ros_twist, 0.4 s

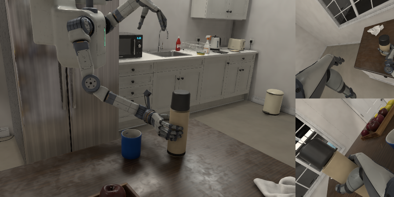R 570 -373 126, 100 -9 0, -9 -100 0, 74, tips 15 3 124, 21 91 125, 4 93 125, -12 92 122, -28 97 106. L 378 -65 478, 0 0 -100, -100 0 0, 96, tips 15 12 123, 21 -106 124, 4 -106 125, -13 -107 122, -28 -104 102. Camera 585 -1290 539, -16 93 -32, 98 18 4

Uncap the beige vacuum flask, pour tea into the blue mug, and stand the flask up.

right_twist: {linear: {x: 0.000, y: 0.000, z: 0.000}, angular: {x: 0.00, y: 0.00, z: 0.00}}
right_gripper: {position: 0.064}
right_thumb: {thumb_x: -0.001, thumb_y: 0.007, thumb_z: 0.000}
right_index: {index_x: 0.000, index_y: 0.003, index_z: 0.000}
right_middle: {middle_x: 0.000, middle_y: -0.016, middle_z: 0.000}
right_ring: {ring_x: 0.000, ring_y: -0.016, ring_z: 0.000}
right_little: {little_x: 0.000, little_y: -0.015, little_z: 0.004}
left_twist: {linear: {x: 0.000, y: 0.000, z: 0.000}, angular: {x: 0.00, y: 0.00, z: 0.00}}
left_gripper: {position: 0.096}
left_thumb: {thumb_x: 0.000, thumb_y: 0.000, thumb_z: 0.000}
left_index: {index_x: 0.000, index_y: 0.000, index_z: 0.000}
left_middle: {middle_x: 0.000, middle_y: 0.000, middle_z: 0.000}
left_ring: {ring_x: 0.000, ring_y: 0.000, ring_z: 0.000}
left_little: {little_x: 0.000, little_y: 0.000, little_z: 0.000}
